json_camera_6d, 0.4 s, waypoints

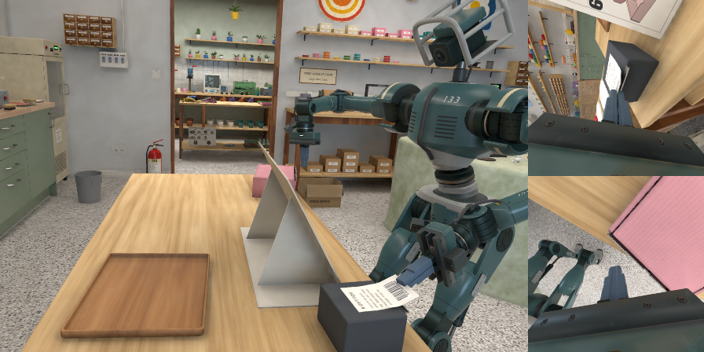R 153 -48 1500, -1 99 16, -79 -10 60, 0. L 257 192 716, -82 46 -35, 36 88 32, 0. Base. Camera 1244, 5 -97 -24
{"right": {"position": [0.153, -0.048, 1.500], "rotation": [-0.613, 0.120, -0.781, -0.790, -0.102, 0.605], "gripper": 0.000}, "left": {"position": [0.257, 0.192, 0.716], "rotation": [-0.455, -0.136, 0.880, 0.356, 0.879, 0.319], "gripper": 0.000}, "base": [0.000, 0.000, 0.000]}

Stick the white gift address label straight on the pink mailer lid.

{"right": {"position": [0.153, -0.049, 1.500], "rotation": [-0.613, 0.119, -0.781, -0.790, -0.102, 0.605], "gripper": 0.000}, "left": {"position": [0.270, 0.145, 0.706], "rotation": [-0.452, -0.137, 0.881, 0.365, 0.873, 0.323], "gripper": 0.000}, "base": [0.000, 0.000, 0.000]}
